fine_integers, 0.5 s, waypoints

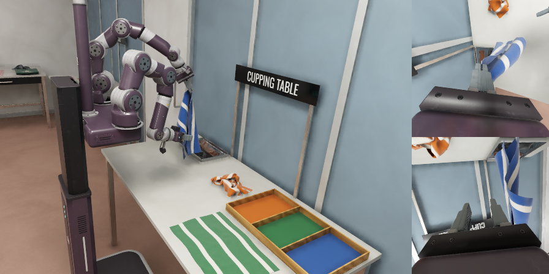R 408 -85 291, 91 27 -31, -29 96 -2, 44. L 499 48 506, 50 0 -87, -84 26 -48, 3. Base. Camera -340 -1425 885, 51 78 -36, 85 -52 6
40790,-8517,29097,-2916,18694,1883,4434,49881,4788,50626,-16418,21384,-4410,261,0,0,0

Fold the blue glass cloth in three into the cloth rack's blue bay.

40808,-8519,29087,-2916,18695,1882,4434,49876,4791,50637,-16428,21376,-4412,292,5,-2,0
